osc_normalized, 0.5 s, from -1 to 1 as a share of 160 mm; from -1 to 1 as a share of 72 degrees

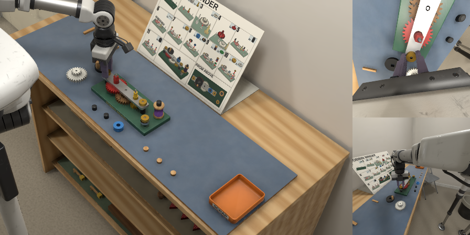R 649 96 76, 0 0 -100, -89 -46 0, 23. Base. Camera -184 -929 1235, 53 45 -72, 69 -72 5

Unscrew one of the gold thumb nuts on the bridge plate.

[-0.003, -0.002, -0.002, 0.000, 0.000, 0.000, 0.37, 0.000, 0.000, 0.000]
